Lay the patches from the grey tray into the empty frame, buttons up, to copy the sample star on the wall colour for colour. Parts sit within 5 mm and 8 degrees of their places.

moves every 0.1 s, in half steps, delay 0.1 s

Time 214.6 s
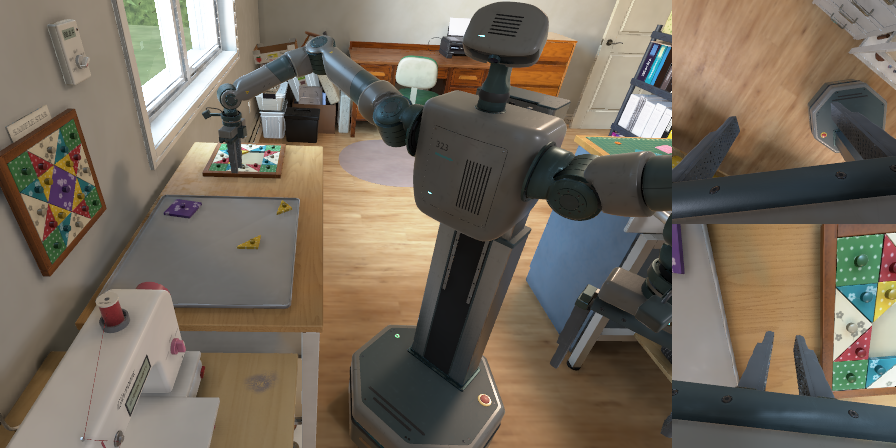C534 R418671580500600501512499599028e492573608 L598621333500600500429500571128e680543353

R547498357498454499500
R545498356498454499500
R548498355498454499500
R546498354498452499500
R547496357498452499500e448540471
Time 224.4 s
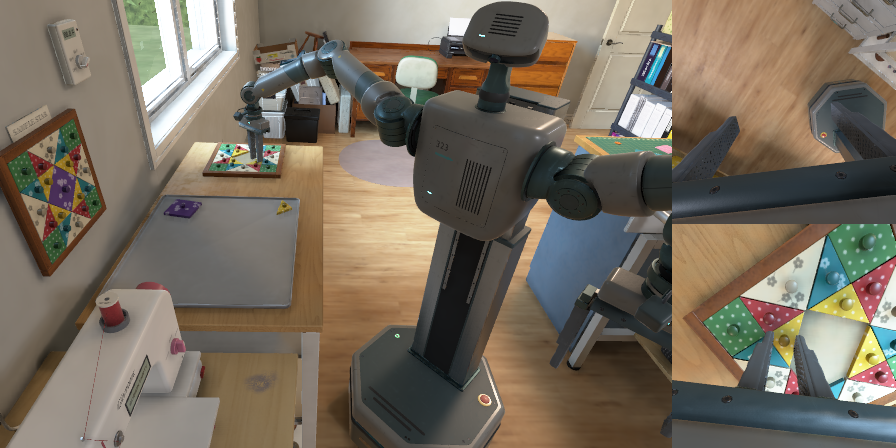C534 R427679628501600501423500563028e503576615 L598621333500600500429500571128e680543353

R519454462499512502500e528472507
R529460439499522502500e536464506
R541470418500528500500e535458503
R551480396500536500500
R557490381500540500500
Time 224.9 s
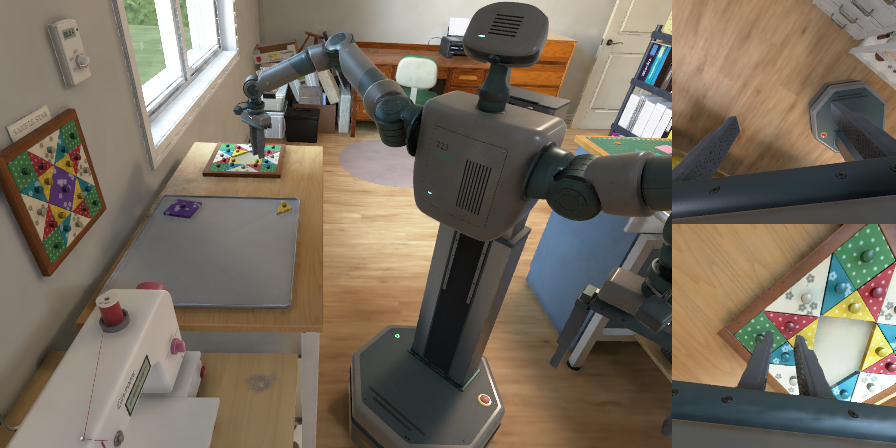C534 R433672616500600501433499574028e510569616 L598621333500600500429500571128e680543353

R560496371498542499500
R562500367498544499500e514458492
R563500366498544499500e507468492
R562500367497544501500
R561498369497544501500
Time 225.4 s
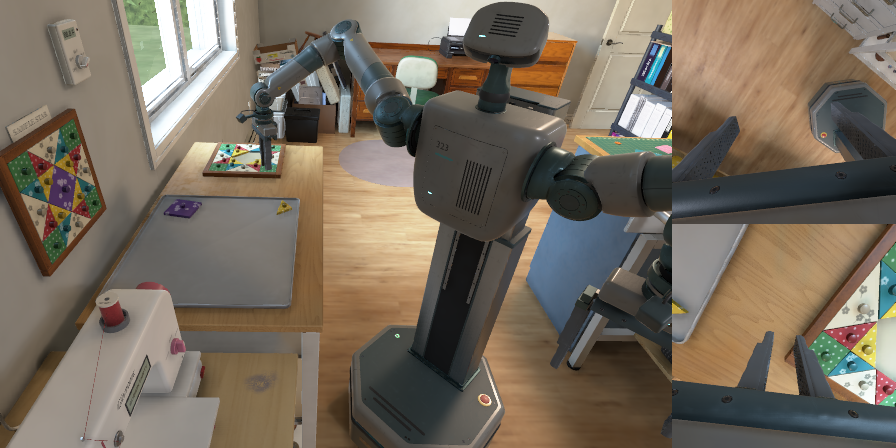C534 R445671589500600502458499591028e512560614 L598621333500600500429500571128e680543353

R561500369497544501500
R562502367498544499500
R562508367498544499500e464500487
R560516375498542499500e457514487
R554522386498538499500e449524488
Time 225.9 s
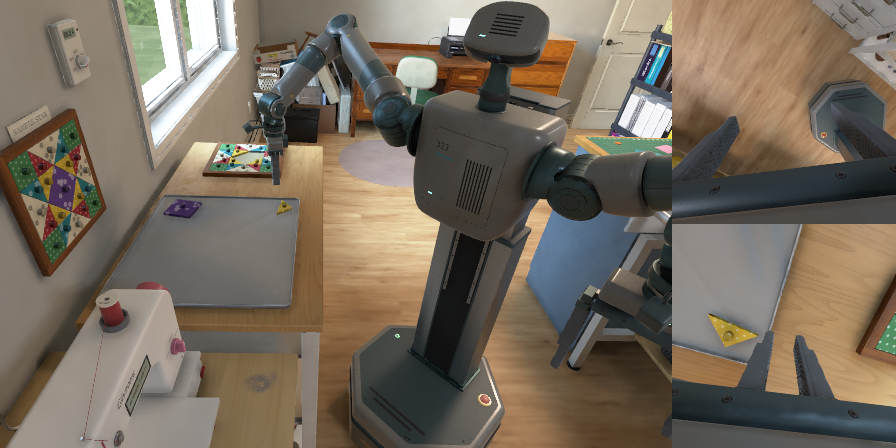C534 R456673563500600501487499599028e507557611 L598622333500600500429500571128e680543353

R545526406498532499500e448530487
R534528425498526499500e449534488
R525526447498518499500
R517520466497512501500
R511512481
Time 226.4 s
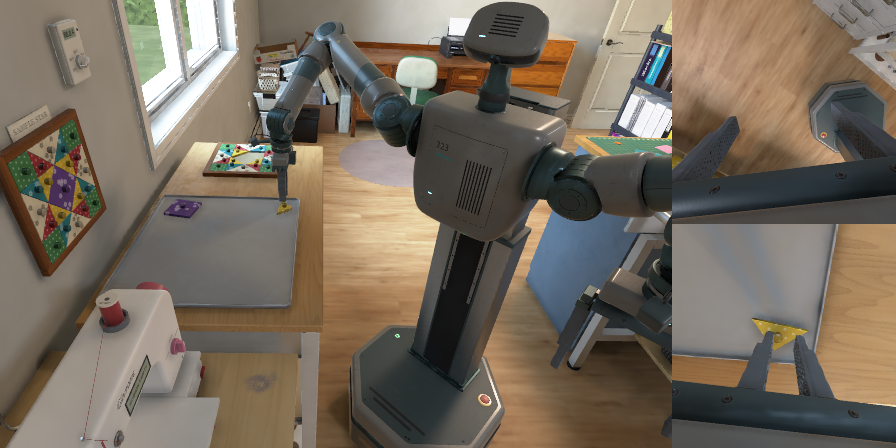C534 R463678548501600501504499600028e498563609 L598622333500600500429500571128e680543353

hold
R504500497500502500500
hold
hold
hold
R501510503
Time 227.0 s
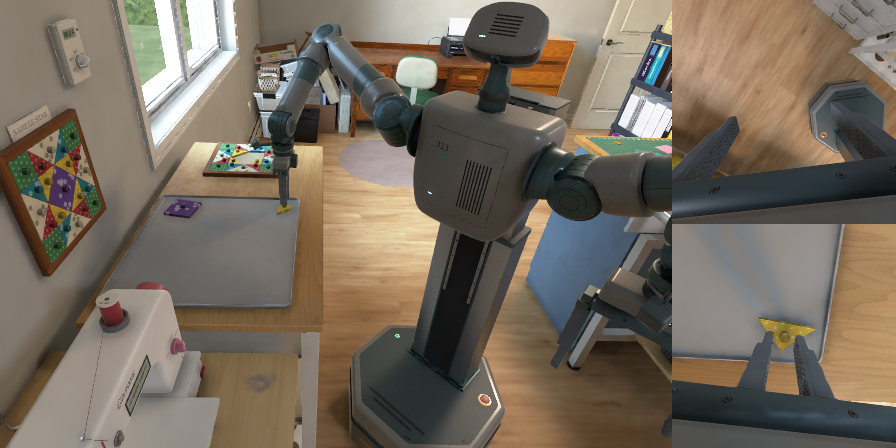C534 R464679547501600500506500600028e497564608 L598622333500600500429500571128e680543353

R500520504
R498528503
R499526502
R500518500
R502510501
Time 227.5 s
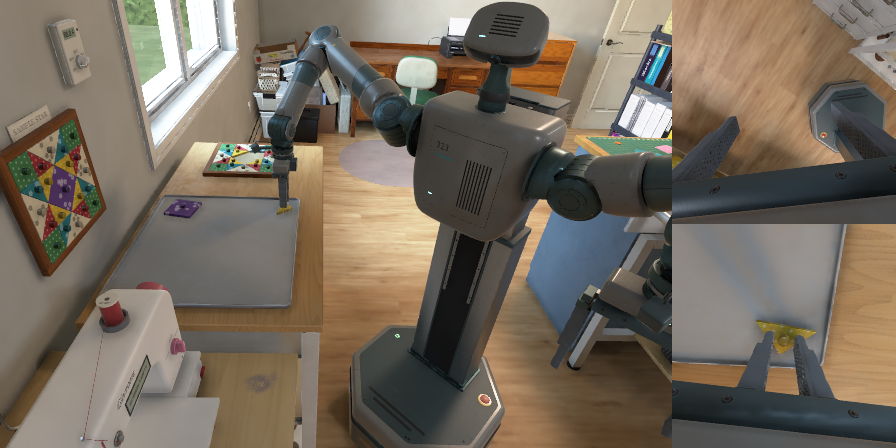C534 R463683547501600500506500600028e495566608 L598622333500600500429500571128e680543353

hold
hold
hold
R502498501500500500479
hold
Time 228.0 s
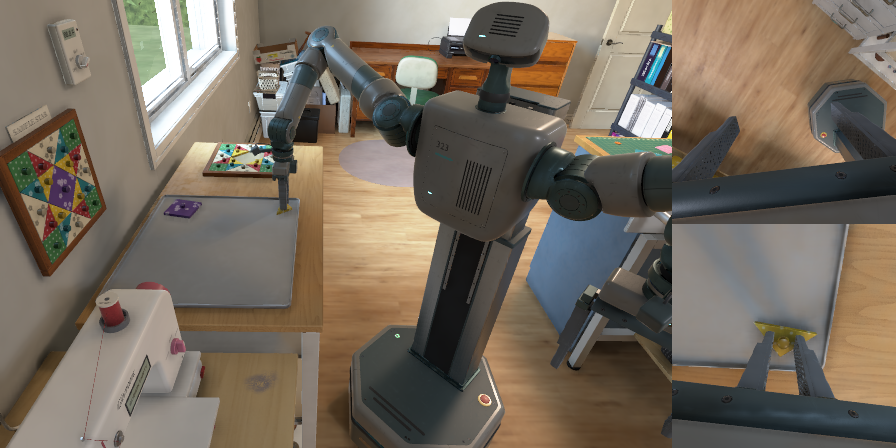C534 R463684547501600500506500600017e494566608 L598622333500600500429500571128e680543353

hold
hold
R500494500
R500484500
R499470502
R500454504500498500500
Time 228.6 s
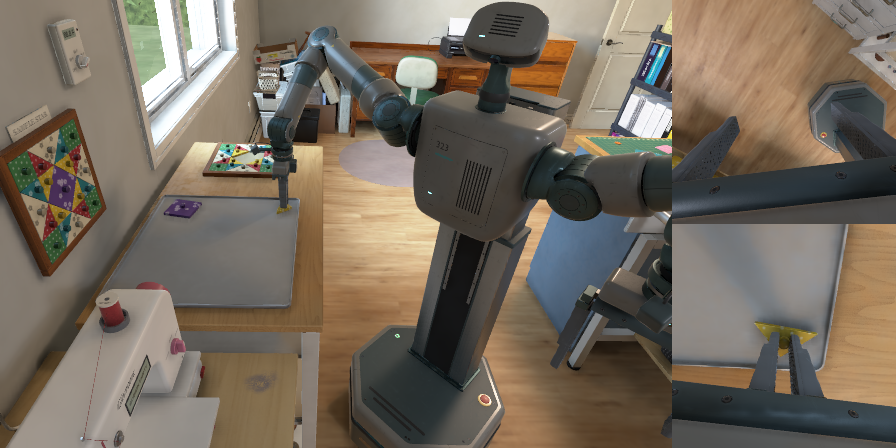C534 R463682547501600500506500600014e495565608 L598622333500600500429500571128e680543353

R497446514500496500500
R492444530500492500500
R484452553500488500500
R475462578500482500500e558466514
R468474599500476500500e558472514
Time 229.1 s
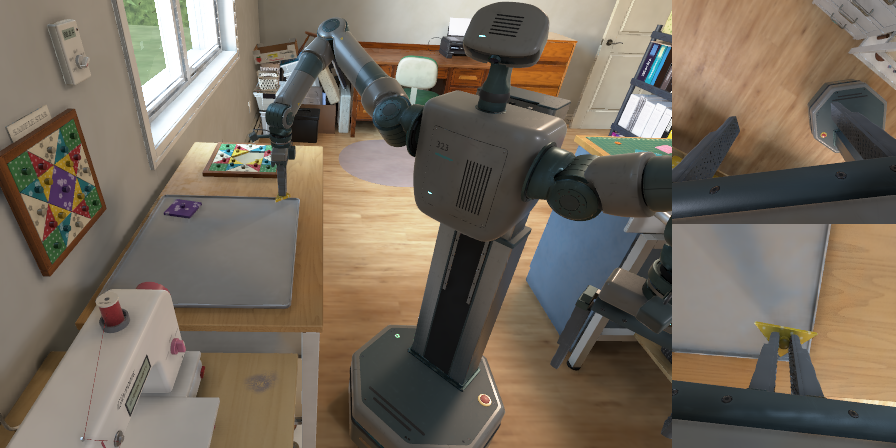C534 R461672554501600501500499600014e504558610 L598622333500600500429500571128e680543353

R460486617500470500500e555484517
R457494627500468500500
R454498632500466500500
R455500635502466501500
R454498637502464501500
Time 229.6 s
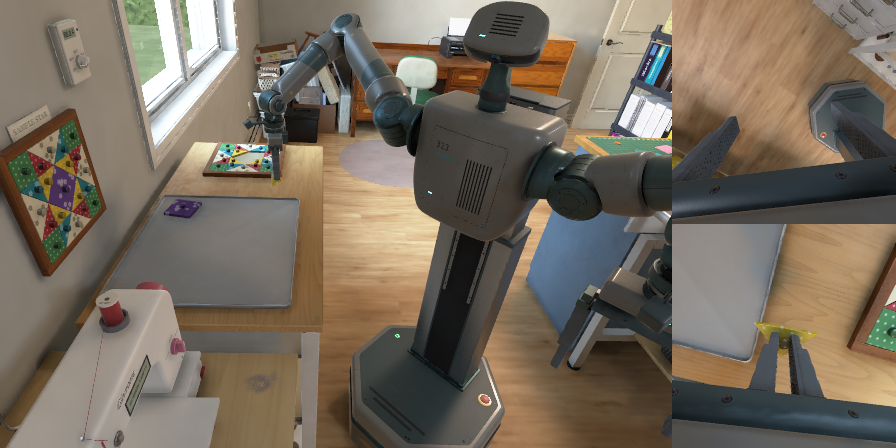C534 R452671578501600500478500598014e513556613 L598622333500600500429500571128e680543353

R456496638502464501500e519526515
R454496637502464501500
R455498635501466503500
R455498635502466501500
R455500635502466501500
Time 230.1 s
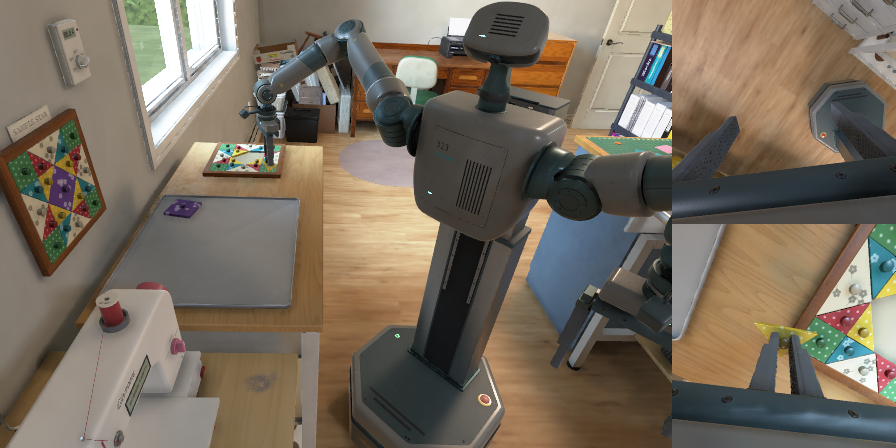C534 R442671606501600500455500590014e516562616 L598621333500600500429500571128e680543353

R455500635502466501500e482548508
R453502634502466501500e474554506
R453504634502466501500e462558502
R453506630502466501500e452558496
R455510622502468501500e443562491
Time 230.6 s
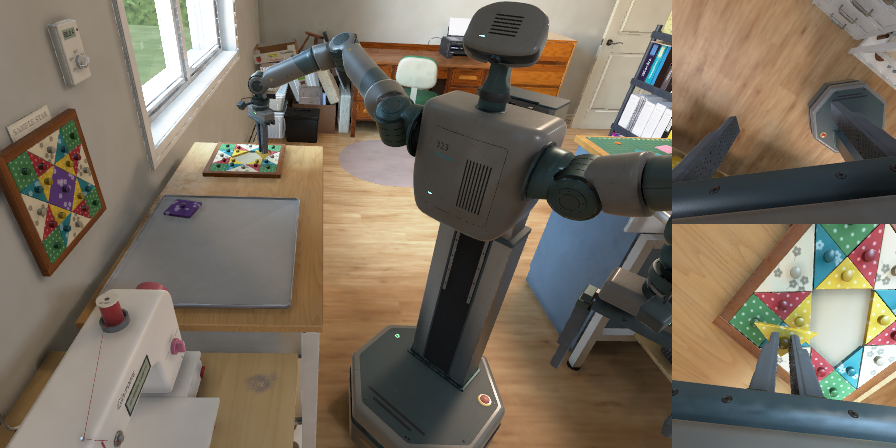C534 R433671632501600499436501577014e510573617 L598621333500600500429500571128e680543353

R462514605502472501500
R470518586503476502500
R480516565503482502500
R486514545
R492508527502494501500
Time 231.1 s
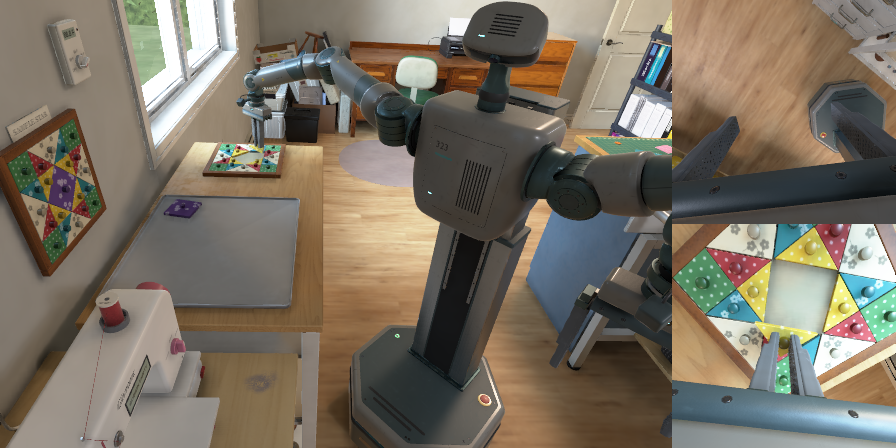C534 R426675649500600500425500566014e500583614 L598621333500600500429500571128e680543353

hold
hold
hold
hold
R503508499
R503518499
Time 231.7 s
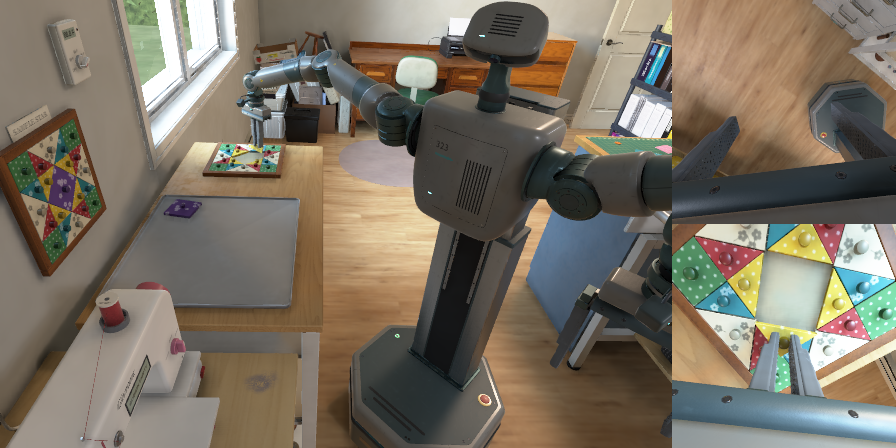C534 R426676651500600500424500565014e498585613 L598621333500600500429500571128e680543353

R503528499
R503528502
R506524506
R508516507
R508510507
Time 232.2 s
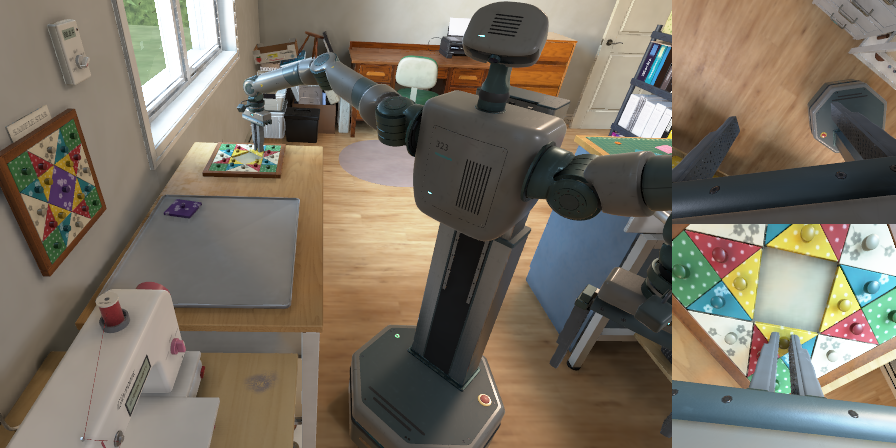C534 R426681652500600500424500565014e497587613 L598621333500600500429500571128e680543353

R507506504500500500515
R503502502500500500514
hold
hold
R503496499
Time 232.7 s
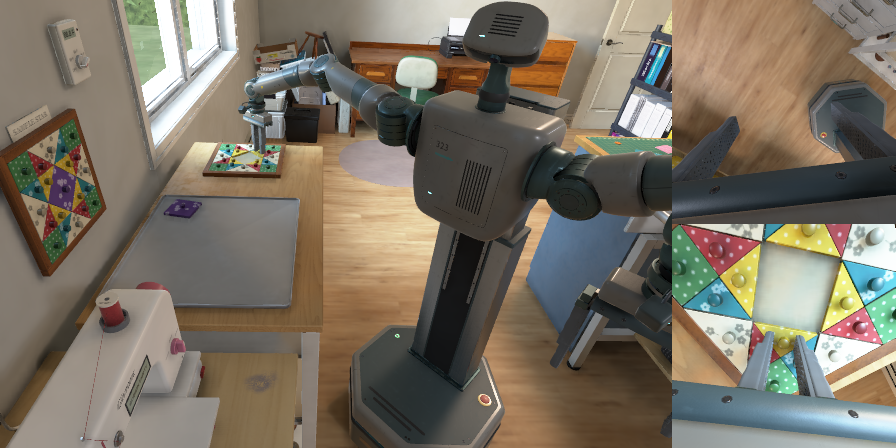C534 R426683652500600500424500565028e497588613 L598621333500600500429500571128e680543353

R504488500
R504478500
R503464499
R501454494
R494452478
R487456461
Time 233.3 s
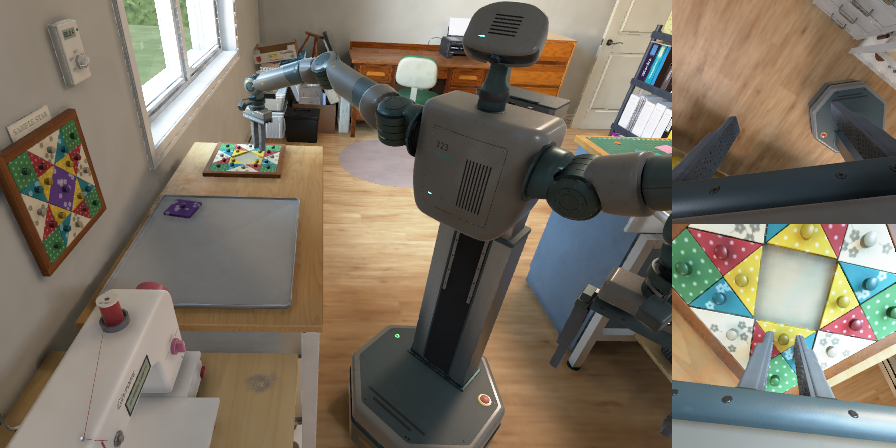C534 R426677652500600500424500565028e498584614 L598621333500600500429500571128e680543353

R476464436500502500500e503476499
R465472414
R456480393500504500500
R452488380500504500500
R447494372500504500500
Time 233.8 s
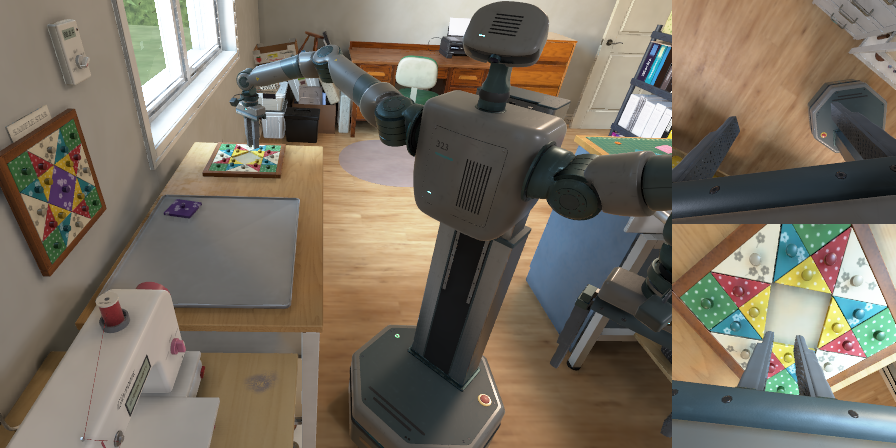C534 R420671637500600501425500566028e497579612 L598621333500600500429500571128e680543353

R446498370500504500500e465500481
R446500370499504502500
R449500369497506501500
R450498372
R448498371498504499500
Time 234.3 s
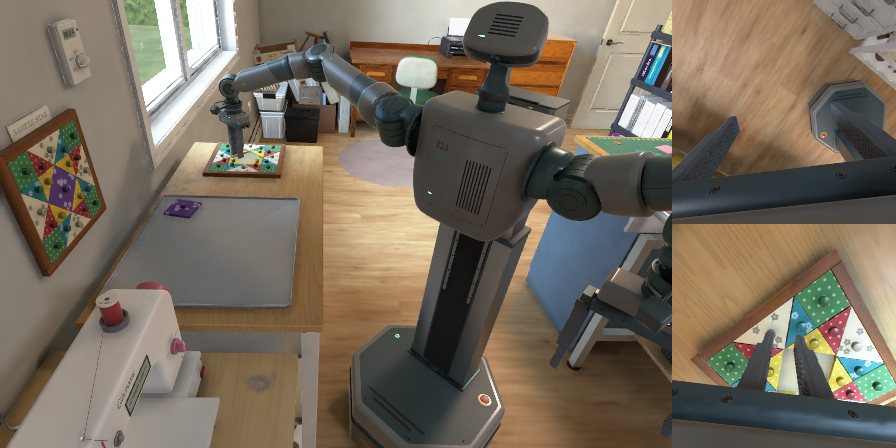C534 R409671611500600501427500568028e489580608 L598621333500600500429500571128e680543353

R446496370500504500500
R446498370500506500500
R447498368
R449498369499504502500
R448498371499504502500
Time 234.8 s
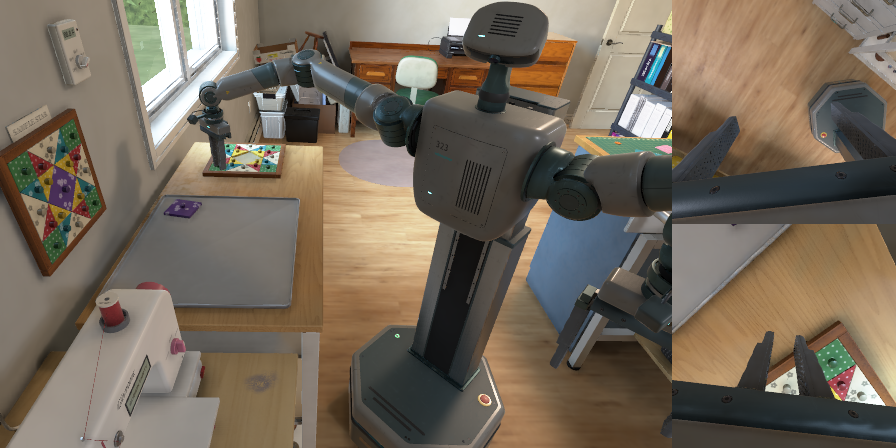C534 R398671585501600501429500571028e477585600 L598621333500600500429500571128e680543353

R446498370499504502500
R446502370500506500500
R446508370
R450516376500504500500
R456522386499504502500
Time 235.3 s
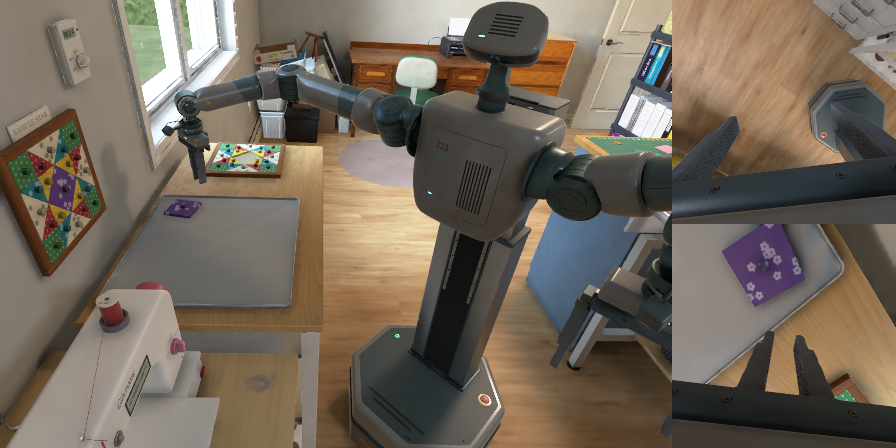C534 R387672558501600501432500573028e464596587 L598621333500600500429500571128e680543353

R463526406
R473528425e461530446
R481524448500502500500
R488516464
R495508481
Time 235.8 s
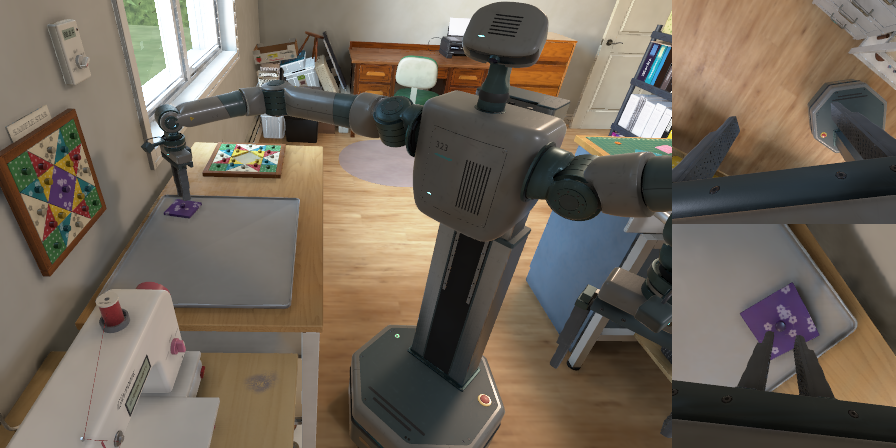C534 R380678542501600500433500574028e456602577 L598621333500600500429500571128e681543353

hold
R501500498
hold
hold
R501508498
R502518497
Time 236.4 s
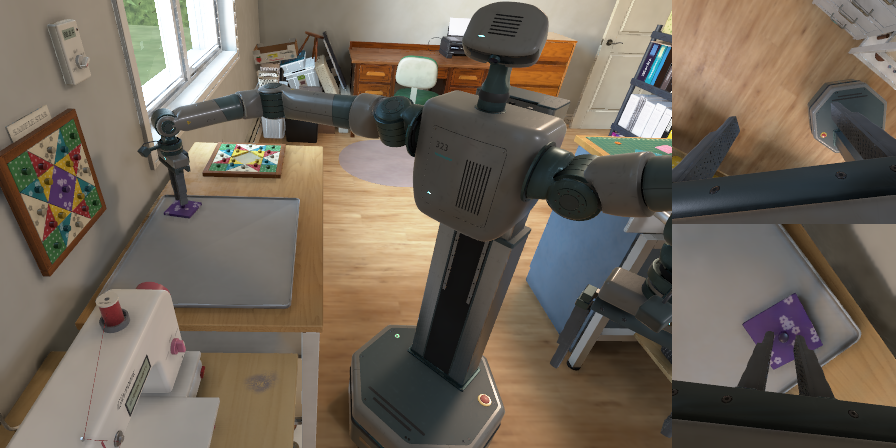C534 R379679540501600500433500574028e455603576 L598621333500600500429500571128e681543353

R502524497
R504524497
R503516499
R503510499
hold
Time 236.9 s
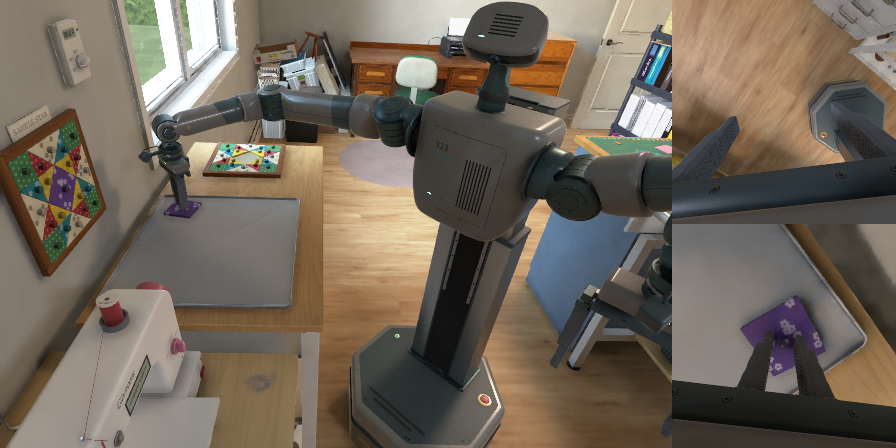C534 R379683539501600500433500574028e455604575 L598621333500600500429500571128e681543353

hold
hold
R503496502499500502479
hold
hold
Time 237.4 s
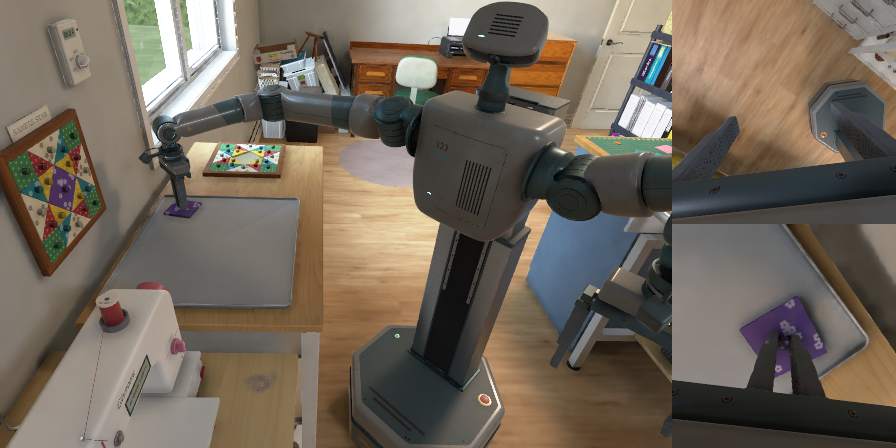C534 R379684539500600500433500574014e455604576 L598621333500600500429500571128e681543353

hold
R501492498
R501482498
R502468501
R504454505
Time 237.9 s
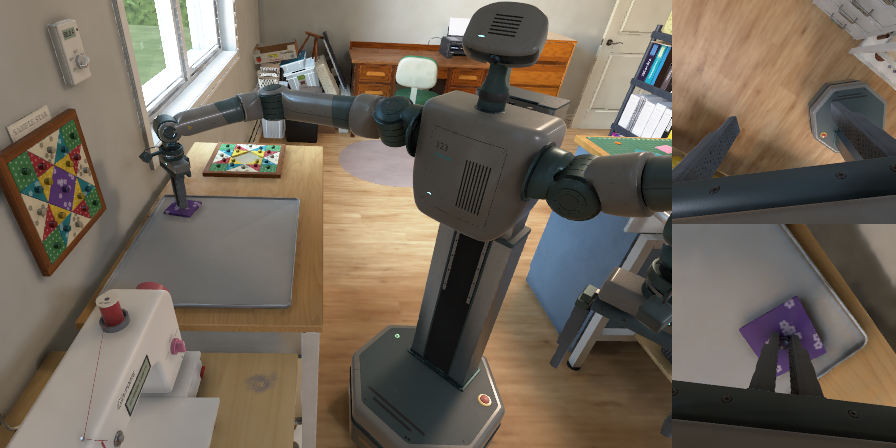C534 R379682539500600500433500574014e456603576 L598621333500600500429500571128e681543353

R509446517500502500500
R515444531500506500500
R524450557501510498500
R532460582500514500500
R541474607500518500500
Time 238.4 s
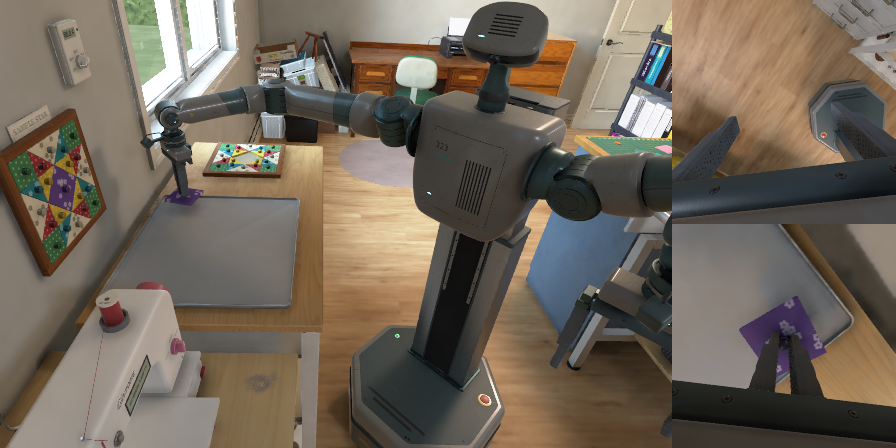C534 R382672547500600500437500577014e459599582 L598622333500600500429500571128e681543353

R547484626500520500500
R550492637500522500500
R552494641500524500500
R553496644500524500500e563458560
R553494644500524500500
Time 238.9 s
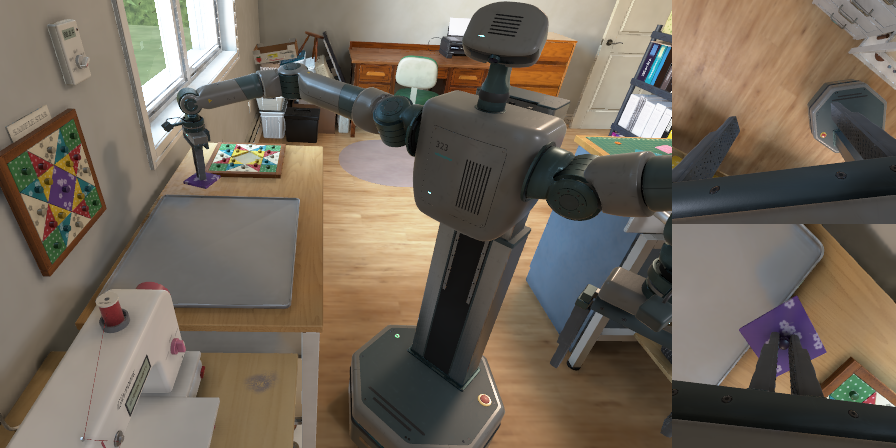C534 R391671573500600500449500586014e472589596 L598621333500600500429500571128e681543353

R553494644500524500500
R555496645501524498500
R557498644501524498500
R556498643500524500500
R556500643502524501500
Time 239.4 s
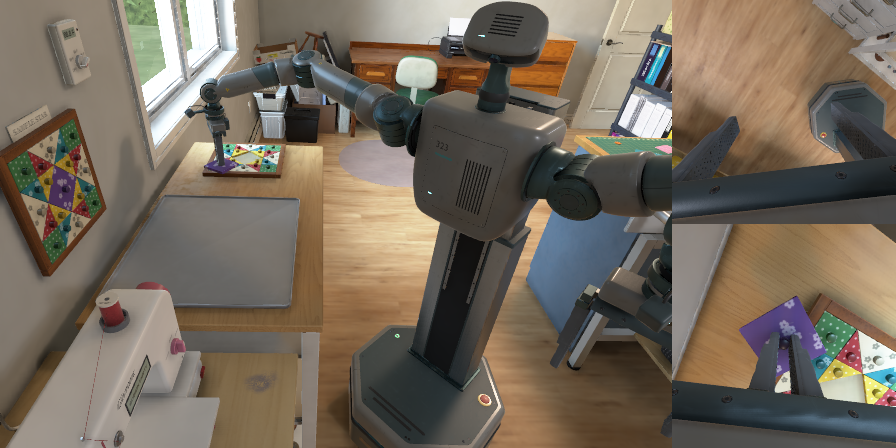C534 R402671602501600500464501593014e483582604 L598621333500600500429500571128e680543353

R553502644502524501500e539488524
R551506638502522501500e532498520
R547510629502520501500e521508516
R544514614502518501500e514510512
R537516594500516500500e506512506
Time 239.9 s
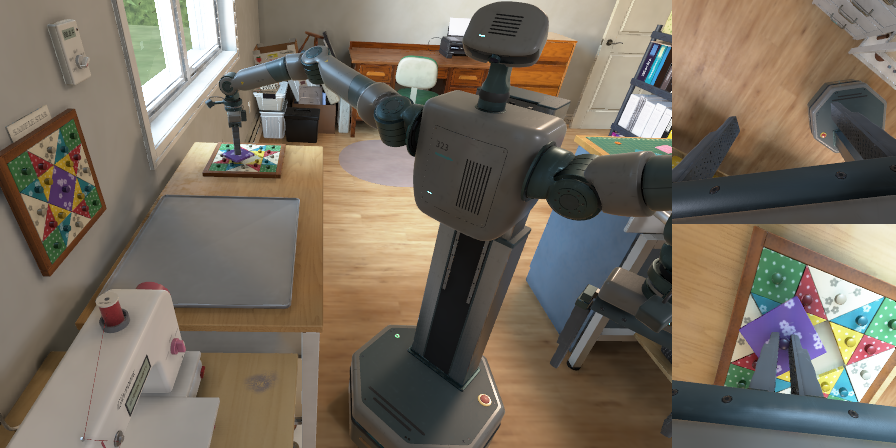C534 R411673629500600500479500598014e490581608 L598621333500600500429500571128e680543353

R529516571500512500500e503516504
R520512550502508501500
R513508530503504499500
R507502516
hold
